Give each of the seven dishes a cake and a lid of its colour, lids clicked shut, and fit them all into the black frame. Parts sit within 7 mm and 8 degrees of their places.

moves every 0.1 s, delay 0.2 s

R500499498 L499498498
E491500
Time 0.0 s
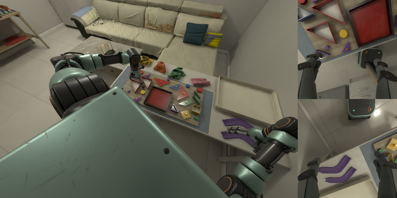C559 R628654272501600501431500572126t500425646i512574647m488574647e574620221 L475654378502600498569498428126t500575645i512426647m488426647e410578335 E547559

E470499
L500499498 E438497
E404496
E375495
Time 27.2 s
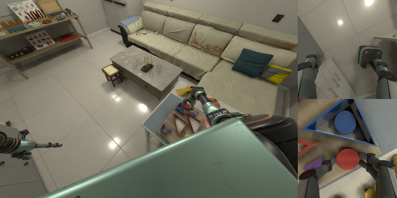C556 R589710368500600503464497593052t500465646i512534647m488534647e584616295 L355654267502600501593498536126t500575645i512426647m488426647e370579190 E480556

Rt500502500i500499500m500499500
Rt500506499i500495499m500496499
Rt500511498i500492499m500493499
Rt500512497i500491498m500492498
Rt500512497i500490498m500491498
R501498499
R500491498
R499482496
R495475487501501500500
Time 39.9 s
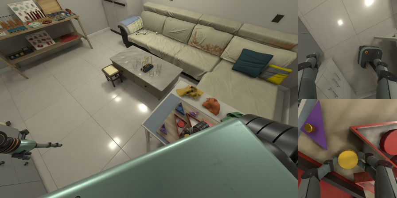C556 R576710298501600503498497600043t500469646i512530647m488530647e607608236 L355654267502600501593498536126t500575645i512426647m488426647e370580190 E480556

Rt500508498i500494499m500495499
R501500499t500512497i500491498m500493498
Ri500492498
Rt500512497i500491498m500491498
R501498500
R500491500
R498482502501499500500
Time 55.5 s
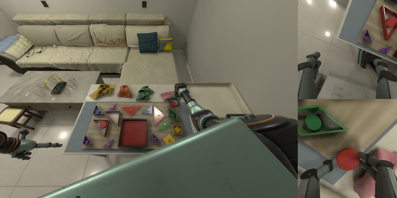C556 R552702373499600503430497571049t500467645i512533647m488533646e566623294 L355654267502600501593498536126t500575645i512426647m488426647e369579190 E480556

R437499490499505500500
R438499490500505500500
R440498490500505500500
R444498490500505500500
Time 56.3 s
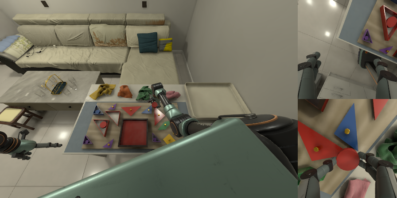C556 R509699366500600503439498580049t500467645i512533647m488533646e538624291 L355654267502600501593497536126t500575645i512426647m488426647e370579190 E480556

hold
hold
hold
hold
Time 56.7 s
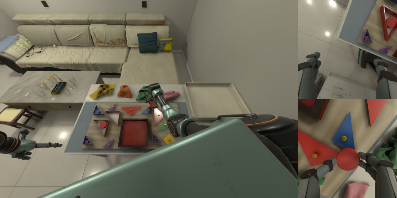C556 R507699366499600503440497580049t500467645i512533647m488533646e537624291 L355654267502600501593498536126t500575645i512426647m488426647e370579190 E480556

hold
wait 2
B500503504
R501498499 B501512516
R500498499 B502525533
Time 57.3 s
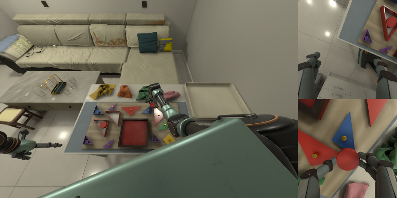C556 R507699366499600503440497580049t500467645i512533647m488533646e537624291 L355654267502600501593498536126t500575645i512426647m488426647e370579189 E480556

B503537549
B503546561
B503551568
B502552570
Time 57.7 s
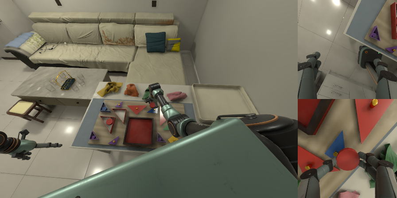C556 R505699365498600503440497580049t500467645i512533647m488533646e531624290 L354654266502600501593498536126t500575645i512426647m488426647e366579185 E480556

B502547564
B502539554
B502530541
B501516522
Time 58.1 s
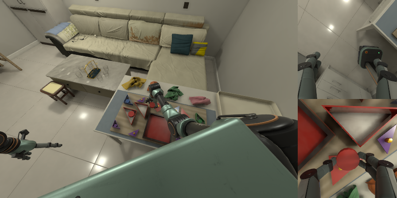C556 R508698365500600503440497580049t500467645i512533647m488533646e536624291 L356655267503600501593497536126t500575645i512426647m488426647e371579187 E480556

hold
hold
hold
hold
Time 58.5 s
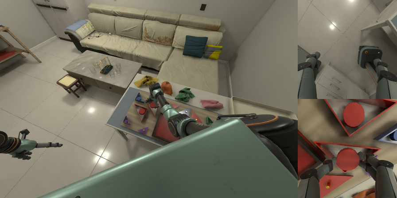C556 R508698366499600503440497580049t500467645i512533647m488533646e539624292 L356655267503600501593497536126t500575645i512426647m488426647e372579191 E480556

hold
hold
hold
hold
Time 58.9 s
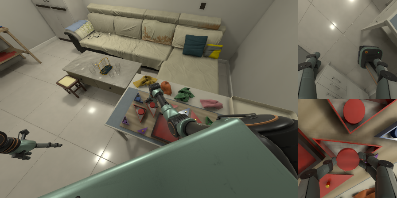C556 R506699366499600503440497580049t500467645i512533647m488533646e537624291 L355654267502600501593498536126t500575645i512426647m488426647e370579190 E480556

hold
R504502500
R505505500500501500500
R504506499 L500499498
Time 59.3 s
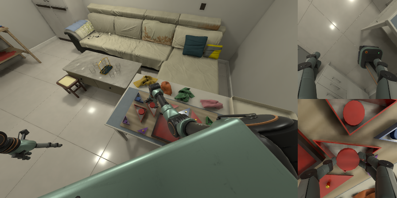C556 R507699366499600503440497580049t500467645i512533647m488533646e537624291 L355654267502600501593498536126t500575645i512426647m488426647e370579190 E480556

R503506499500501500500
R502509499
R502511500
R501509499
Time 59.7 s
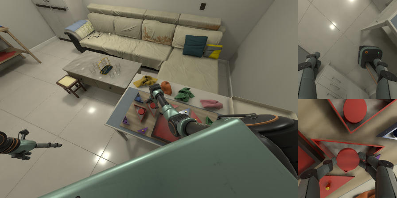C556 R508702366499600503441497581049t500467645i512533647m488533646e538623292 L355654267502600501593497536126t500575645i512426647m488426647e370579190 E480556

R501505500t500509498i500493499m500493499
R501502499t500503500i500498500m500498500
Rt500499500i500501500m500501500
R501499499t500498500i500502500m500502500
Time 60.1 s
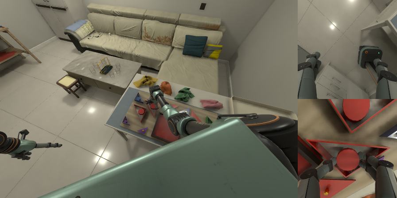C556 R508705366499600503441497581049t500467645i512533647m488533646e537623293 L355654267502600501593498536126t500575645i512426647m488426647e370579190 E480556

Rt500496500i500503500m500503500
Rt500496500i500504500m500504500
Rt500495500
Ri500502500m500504500
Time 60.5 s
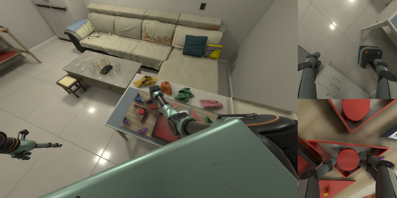C556 R508705366499600503441497581053t500465645i512536647m488536647e538623293 L355654267502600501593497536126t500575645i512426647m488426647e370579190 E480556

Rt500495500m500504500
Rt500495500
R502498500t500495500m500504500
R502491499t500495500m500504500
R502484499
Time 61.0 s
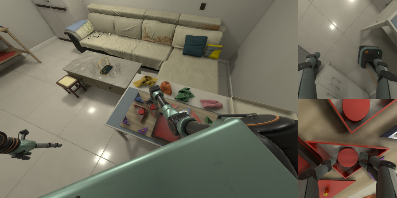C556 R508705366499600503441497581058t500463645i512538647m488537646e538623293 L355654267502600501593498536126t500575645i512426647m488426647e370579190 E480556

R502487499t500498500m500502500
Rt500501500m500498500
Rt500502500
hold
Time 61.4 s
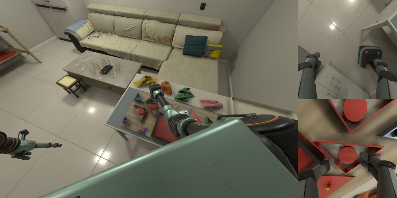C556 R508701366499600503441497581064t500459645i512538647m488541646e538624292 L355654267502600501593498536126t500575645i512426647m488426647e370579190 E480556

hold
Rt500495502i500505501m500504501
Rt500484504i500517503m500516503
Rt500473502i500529501m500524502
Rt500471499i500529499m500530499
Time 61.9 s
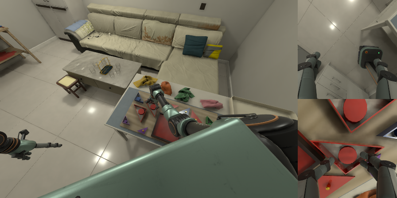C556 R508701366499600503441497581071t500455647i512543648m488543648e538624292 L355654267502600501593498536126t500575645i512426647m488426647e370579190 E480556

Rt500479497i500521497m500522497
hold
hold
hold
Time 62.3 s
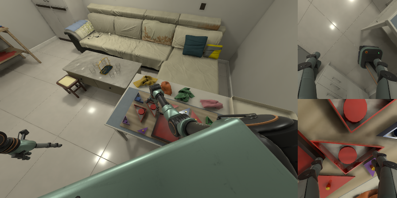C556 R508701366499600503441497581126t500426646i512572647m488572647e538624292 L355654267502600501593498536126t500575645i512426647m488426647e370579190 E480556

R509499498500494500500t500504500i500496500m500496500
R519499496501486500500t500512500i500488500m500488500
R535500494501474501500m500488500
R548501491500464501500t500510499i500490499m500489499
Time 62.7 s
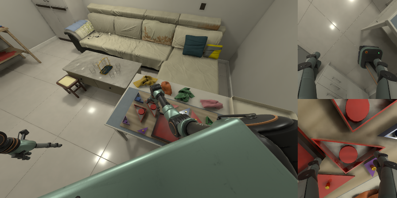C556 R512701365499600503434497575122t500430646i512568647m488569647e541625290 L355655267502600501593497536126t500575645i512426647m488426647e370579190 E480556

R559501490500457501500t500507499i500490499m500489499
R561500489500455501500t500506500i500489500m500488500
R561499490500454501500t500505500i500488500m500487500
R561499491500454501500t500506500i500487498m500487496
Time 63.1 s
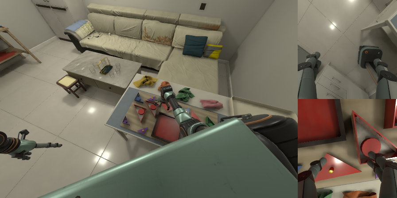C556 R533701361496600502404496527096t500441646i512555646m488554646e558628285 L355654267502600501593498536126t500575645i512426647m488426647e370579190 E480556

R563500491500453501500t500507500i500488494m500487492
R562500490500453501500t500508499i500487488m500486485
R562500489500453501500t500509499i500488486m500488488
R560500489500454501500t500509496i500489490m500490492
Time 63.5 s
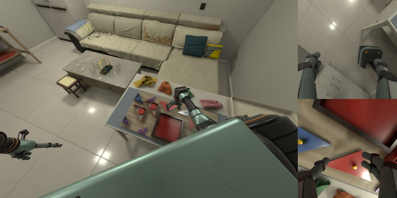C556 R558701357494600499408494462072t500449646i512539641m488537639e578625282 L355654267502600501593498536126t500575645i512426647m488426647e370579190 E480556

R553502490500459500500t500510492i500490495m500490497
R544504491500466500500t500510488i500490498m500489499
R528508494500478500500t500512487i500489499m500495499
R513512496500490500500t500510491i500494499m500495500
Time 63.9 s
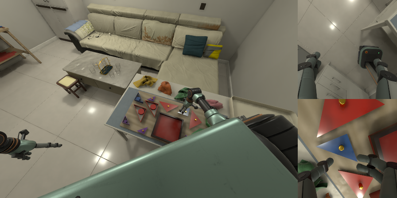C556 R580702353495600496444494417047t500461638i512526631m488524631e592619281 L355654267502600501593498536126t500575645i512426647m488426647e369579190 E480556

R504509498t500508496i500495500m500496500
R501503499500499500500t500506499i500497500
Rt500506500
Rt500508500
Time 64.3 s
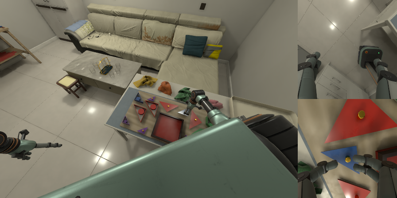C556 R584706352495600495452493412029t500472629i512519631m488519631e592619281 L355654267502600501593498536126t500575645i512426647m488426647e370579190 E480556

hold
Rt500505500
R500500499t500500499i500499500m500499500
R500504500t500502500i500500501
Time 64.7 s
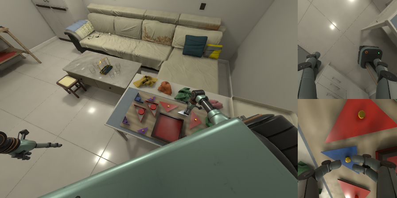C556 R584706352495600495452493412021t500480630i512517630m488518631e592619281 L355654267502600501593498536126t500575645i512426647m488426647e370579190 E480556

R500509502t500502499i500498499m500498499
R500511501500500499500t500502500i500501500m500501500
R500510500t500504500i500497500m500497500
R501508499t500501500i500499500m500499500
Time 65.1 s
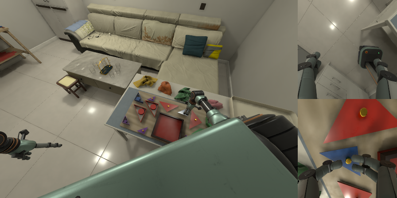C556 R584709352496600495452493412018t500481629i512516630m488516630e589620283 L355654267502600501593498536126t500575645i512426647m488426647e370579190 E480556

R501505499t500503499i500497499m500497499
R501502500t500504500i500495500m500495500
hold
Rt500503501i500496501m500501501
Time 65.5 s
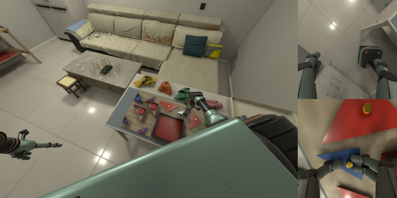C556 R584712352496600495452493412013t500484629i512514630m488514630e588620283 L355654267502600501593498536126t500575645i512426647m488426647e370579190 E480556

Rt500503500i500495500
Rt500503500i500499500
Rt500504500
Rt500501499i500498499m500497499
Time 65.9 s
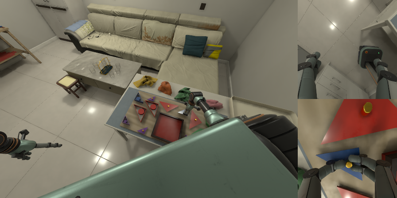C556 R584712352496600495452494412007t500489630i512511631m488515631e588620284 L355654267502600501593498536126t500575645i512426647m488426647e370579190 E480556

Rt500502498i500496498m500495498
hold
R500497499t500502498i500496498
R500490499500501500500t500503498i500496498
R499481500500504500500t500504497m500496498
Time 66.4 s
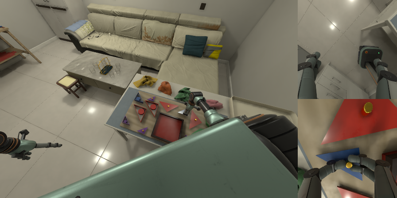C556 R584712352496600495452494412005t500489629i512509631m488513630e588620283 L355654267502600501593498536126t500575645i512426647m488426647e370579190 E480556

R493473503500516501500
R486470505500528501500t500506497i500495498m500495498
R480479509500539500500i500494497
R475491510500547500500t500507496m500494497
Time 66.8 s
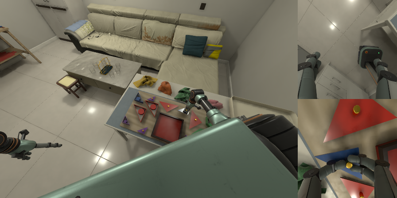C556 R581702354495600496435494425004t500489628i512509630m488512630e592619282 L355654267502600501593498536126t500575645i512426647m488426647e369579190 E480556

R472498511500551500500t500507496i500494497m500493497
R473500511500551500500t500508496i500494497m500492496
R473500510500551500500
R473499510500551500500
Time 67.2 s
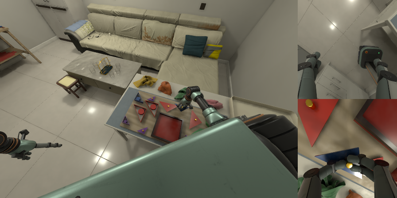C556 R569700359494600500401494484003t500490629i512507630m488512631e586621283 L355654267502600501593498536126t500575645i512426647m488426647e370579190 E480556

R473499510500551500500
R473500509501549500500
R479499507501538500500
R487498504501525500500
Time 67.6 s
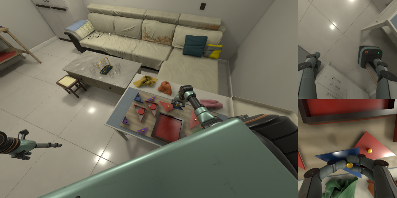C556 R558700364496600504416494553003t500490629i512507630m488512631e576624285 L355654267502600501593498536126t500575645i512426647m488426647e370579190 E480556

R495498501500513500500
hold
hold
hold
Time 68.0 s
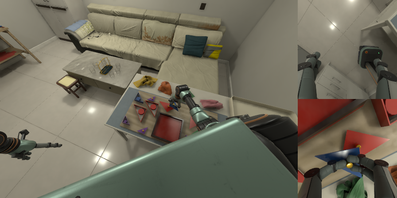C556 R554700365497600505431494572003t500490629i512507630m488512631e573625286 L355654267502600501593498536126t500575645i512426647m488426647e370579190 E480556

B501500501
Ri500495498m500491495 B506503510
B514508525
B525513543
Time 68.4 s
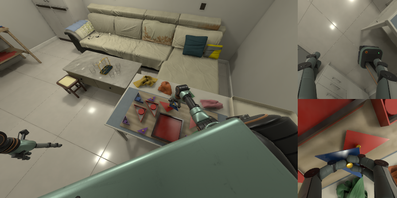C556 R554700365497600505430494572003t500490629i512507630m488512631e573625286 L355654267502600501593498536126t500575645i512426647m488426647e369579190 E480556

B533517556
B539521566
B539522567
R499499499 B537521565
